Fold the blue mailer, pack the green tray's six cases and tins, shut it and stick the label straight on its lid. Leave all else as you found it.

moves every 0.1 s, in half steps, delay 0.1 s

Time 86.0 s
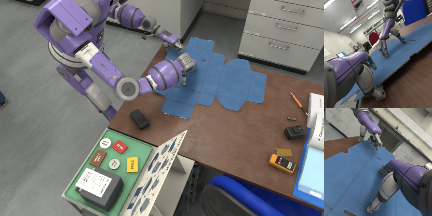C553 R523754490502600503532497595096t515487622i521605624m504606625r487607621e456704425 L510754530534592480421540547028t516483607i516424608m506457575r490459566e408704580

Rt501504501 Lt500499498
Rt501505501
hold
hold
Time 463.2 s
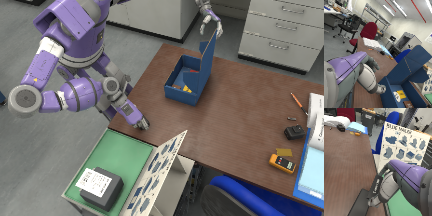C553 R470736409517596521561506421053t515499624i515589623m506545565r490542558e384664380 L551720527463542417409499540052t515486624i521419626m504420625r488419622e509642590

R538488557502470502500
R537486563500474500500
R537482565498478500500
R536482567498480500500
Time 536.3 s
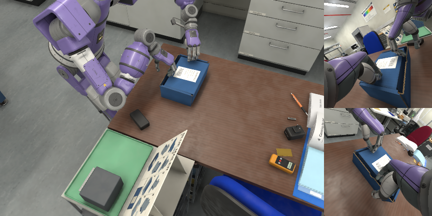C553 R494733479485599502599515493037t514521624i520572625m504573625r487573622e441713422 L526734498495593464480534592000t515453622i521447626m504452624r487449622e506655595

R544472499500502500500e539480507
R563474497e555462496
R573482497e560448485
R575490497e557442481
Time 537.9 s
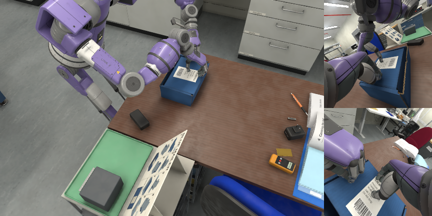C553 R530733477485599502599515492036t514521624i520572625m504572625r487573622e462697424 L526734498495593464480534592000t515453622i521447626m504452624r487449622e506655595

R488506503i501501500
R481506508i501501501
R477506509
R472506513
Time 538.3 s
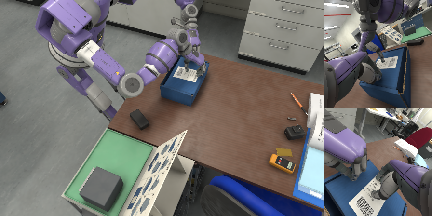C553 R527733478486599502599514492037t514521624i521574626m504573625r487573622e461698423 L526734498495593464480534592000t515453622i521447626m504452624r487449622e506655595

R472508513i500499500
R475508509
R479508506i500498500
R487506505
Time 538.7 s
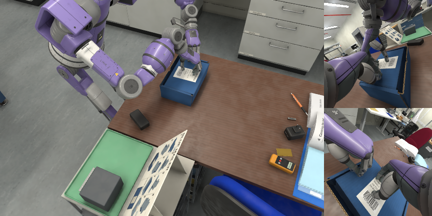C553 R523733480486599502599514492037t514521624i521573626m504573625r487573622e459699423 L526734498495593464480534592000t515453622i521447626m504452624r487449622e506655595

hold
Ri500498500
hold
R496506500
R494500497
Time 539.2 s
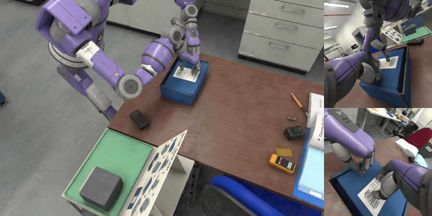C553 R523733480486599502599514492037t514521624i521573626m504573625r487573622e459700423 L526734498495593464480534592000t515453622i521447626m504452624r487449622e506655595

R495494493e503492490
R499488476
R505486454
R511492443i500501500
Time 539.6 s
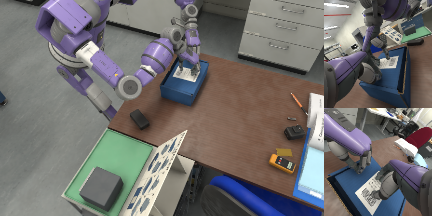C553 R522732477485599502599515492036t514521624i521572626m504573625r487573622e459698421 L526734498495593464480534592000t515453622i521447626m504452624r487449622e506655595

R515500445
R511508459
R507512471
R503510488
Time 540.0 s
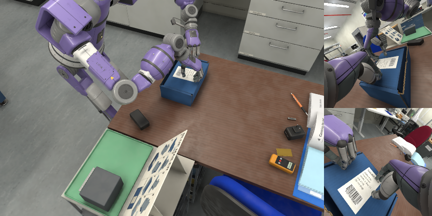C553 R524732466485599502598515492037t514521624i521572626m504573625r487573622e456697414 L526734498495593464480534592000t515453622i521447626m504452624r487449622e506655595

R501508494
R500506498
R498508500
R494508501
R488508503
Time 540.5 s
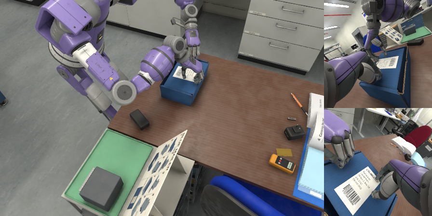C553 R525733466485599502599515492036t514521624i521572625m504573625r487573622e455697414 L526734498495593464480534592000t515453622i521447626m504452624r487449622e506655595

R479508508i500501500
R472508513
R470508515i500499500
R468508514
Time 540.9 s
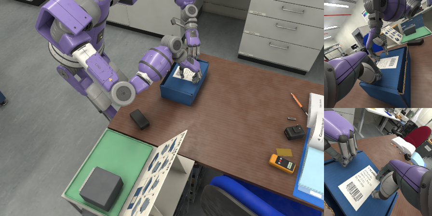C553 R522733467486599502599514492037t514521624i521574625m504573625r487573622e454698414 L526734498495593464480534592000t515453622i521447626m504452624r487449622e506655595

R468508512
R471508511
R470510513i500498500e492504497
R470510515
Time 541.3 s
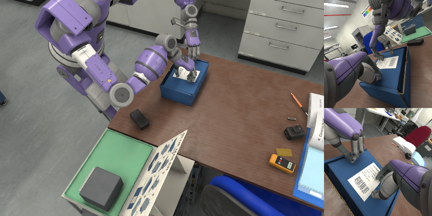C553 R516733470486599502599514492037t514521624i521573625m504573625r487573622e452700413 L526734498495593464480534592000t515453622i521447626m504452624r487449622e506655595

R468510514
R468508514
R468508514
R466508512
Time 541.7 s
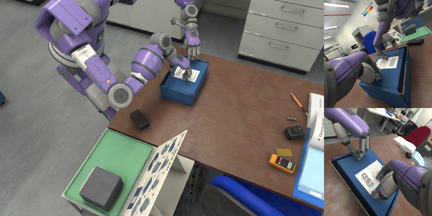C553 R511733472486599502599514492037t514521624i521572625m504573625r487573622e450701413 L526734498495593464480534592000t515453622i521447626m504452624r487449622e506655595

R466506512
R470506513
R475506511
R479506510
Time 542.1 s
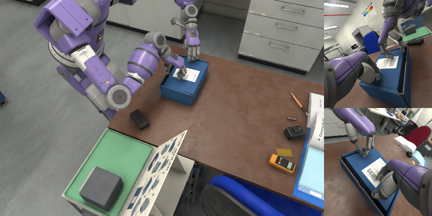C553 R504734475486599502599514492037t514521624i521572625m504573625r487573622e448703414 L526734498495593464480534592000t515453622i521447626m504452624r487449622e506655595

R481506508
R483506506i501500500
hold
hold
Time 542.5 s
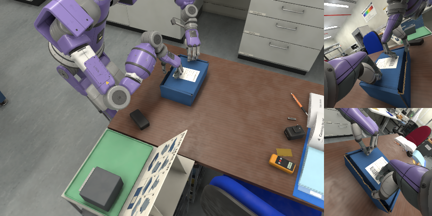C553 R501734476486599502599515492037t514521624i521572625m504573625r487573622e447704414 L526734498495593464480534592000t515453622i521447626m504452624r487449622e506655595

hold
R498478502t501494500i500507500m500506500r500505500 L502480502t503483492i499513495m500501499r500495501
R500450498t501489500i500514500m500513500r500511500 L504460502t500512503i500487503m499478505r498476504
R506432487501500494500t500484500i500518500m500517500r501514500e520474486 L504448504t499543505i500465503m499453504r498453502
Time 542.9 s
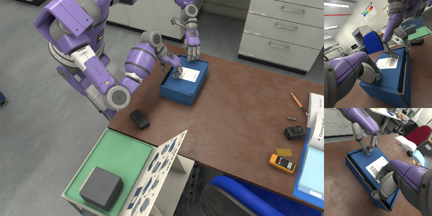C553 R501733476485599502599515492038t515520624i522573625m504574625r487574622e448704414 L526733498495593464479534592000t515453622i521446626m504452624r487448622e505654595

R505436472502502486500t500482500i500517500m500517500r501516500 L503452508t498556502i502454500m500450502r500452498
R505446454502504484500t500482500i499514500m500517500r500516499 L508456519t500549497i499464497r502467495
R505458442502502484500t500482499i499515499m500517500r500519500 L513458528t501526495i499478495m501484497r502487496e473476523
R506468436502502484500 L516462534m500492497r501496499
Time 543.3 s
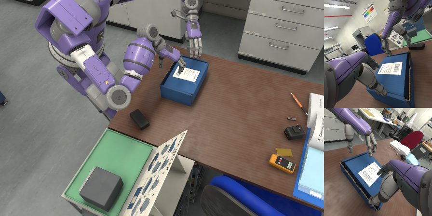C553 R502720471493600503599508491080t515500625i521595625m504595626r488593622e449699410 L527722500496593464480534592084t514502626i522405627m504402628r487398623e503646597

R506474434502504484500i500506499r500508500 L518468538m500495498
R507482436502504484500 L517472540r500499500
R510482435500506482500e467492474 L517472542e462504528
R510486435500506484500e447484455 L515476542500498504500
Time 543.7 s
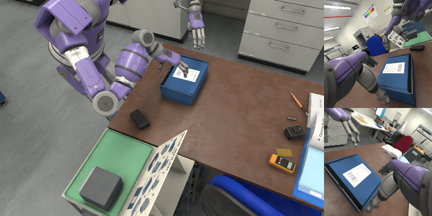C553 R504714457504600504599496489096t515488623i521606624m504606625r488607622e439696399 L531715508495593464480534592096t515512623i521394624m504394625r488394622e496644603

R508488434502506484500 L515474542499494506500
R510486435502504482500 L517470544499492508500
R510494433502506484500 L516480548499492510500
R512492429500506484500 L520480551499492510500
